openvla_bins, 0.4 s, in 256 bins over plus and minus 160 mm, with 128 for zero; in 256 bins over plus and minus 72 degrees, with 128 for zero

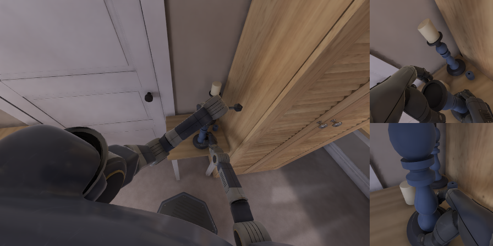R 117 111 838, -55 10 83, 51 -74 43, 69, tips 17 4 124, 24 88 125, 8 87 124, -10 40 65, -21 39 58. L 115 -25 658, 0 59 81, 6 81 -59, 80, tips 15 1 125, 23 -95 126, 7 -94 125, -10 -40 66, -21 -39 59. Base. Camera 1495, 0 -60 -80

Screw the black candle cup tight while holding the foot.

128 128 128 128 128 128 181 128 128 128 128 128 128 128 128 128 128 128 128 128 128 128 128 128 128 127 128 127 196 128 125 128 128 131 128 128 132 128 128 128 128 128 128 128 128 128 128
